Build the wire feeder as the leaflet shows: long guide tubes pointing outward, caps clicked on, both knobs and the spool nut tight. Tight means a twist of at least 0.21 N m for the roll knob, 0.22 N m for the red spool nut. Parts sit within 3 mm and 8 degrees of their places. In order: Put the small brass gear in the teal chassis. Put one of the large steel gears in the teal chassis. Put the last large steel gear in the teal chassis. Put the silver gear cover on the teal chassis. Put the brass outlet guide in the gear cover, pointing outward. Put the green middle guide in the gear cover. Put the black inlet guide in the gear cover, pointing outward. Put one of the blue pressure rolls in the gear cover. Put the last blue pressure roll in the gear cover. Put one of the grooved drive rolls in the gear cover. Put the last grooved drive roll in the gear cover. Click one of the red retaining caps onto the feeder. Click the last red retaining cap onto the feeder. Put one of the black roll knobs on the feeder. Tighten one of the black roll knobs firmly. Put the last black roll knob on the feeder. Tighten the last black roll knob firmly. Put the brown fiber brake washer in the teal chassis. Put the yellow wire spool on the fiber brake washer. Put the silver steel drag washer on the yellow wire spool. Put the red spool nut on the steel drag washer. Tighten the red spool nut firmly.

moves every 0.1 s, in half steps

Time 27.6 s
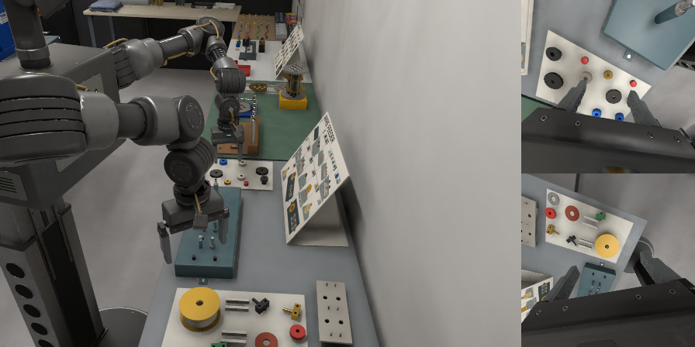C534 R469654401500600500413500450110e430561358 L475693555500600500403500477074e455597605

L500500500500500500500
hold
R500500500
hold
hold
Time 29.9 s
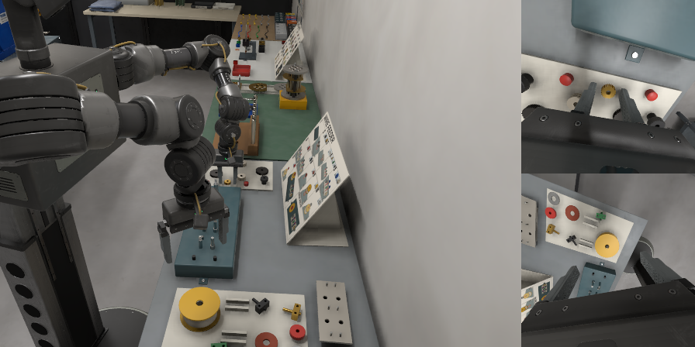C534 R469654401500600500414500450110e430561359 L475717555500600500400500502042e459611602

L498500499500500500496
L498498499500500500496
hold
L500500500501500498496
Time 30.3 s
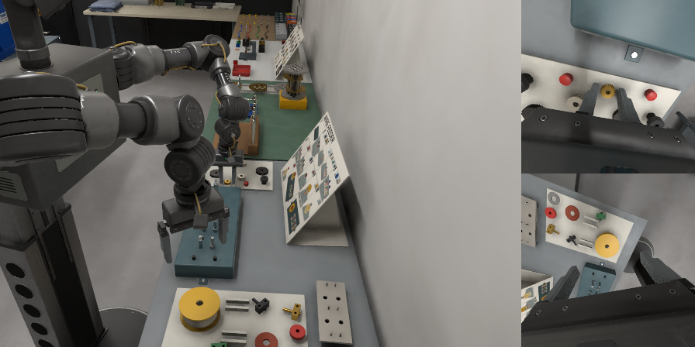C534 R469654401500600500414500450110e430561359 L475717555500600500400500502034e459611602

L500500500500500500496
hold
L500500500500500500496
L500500500501500498496
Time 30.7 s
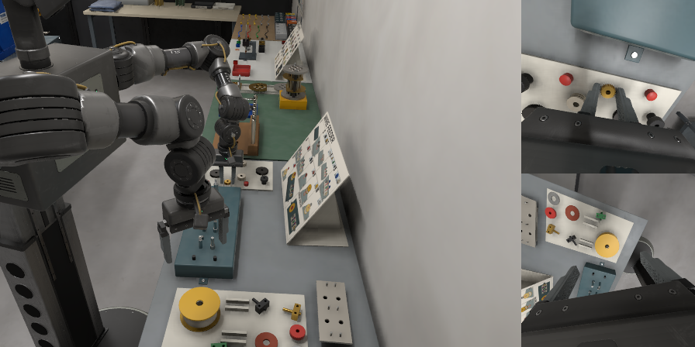C534 R469654401500600500414500450110e430561359 L475717555500600500400500502030e459611602

hold
hold
L500500500500500500496
hold
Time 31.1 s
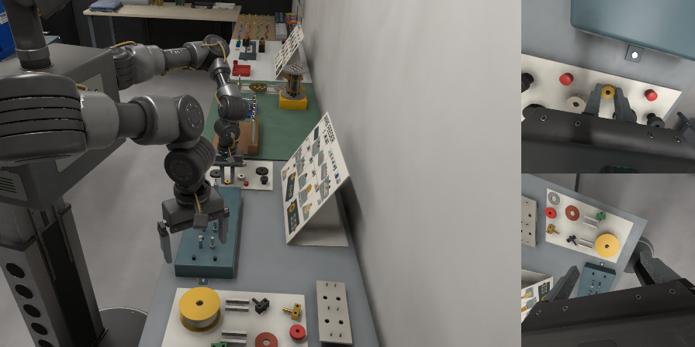C534 R469654401500600500414500450110e430561359 L475717555500600500400500502023e459611602

L500500500499500502496
hold
L500500500500500500496
L500500500501500498505
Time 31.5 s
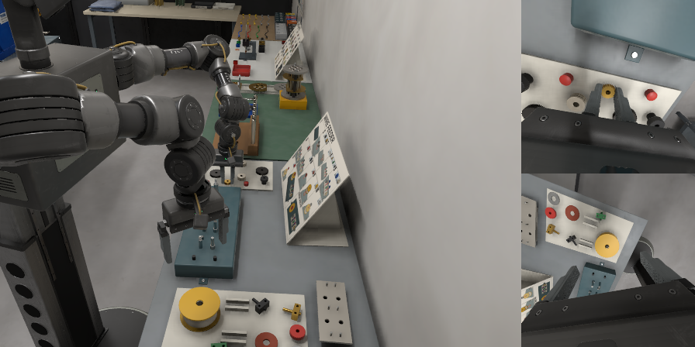C534 R469654401500600500414500450110e430561359 L475717555499600500400499502022e459611602

hold
hold
L500484500
L500464500
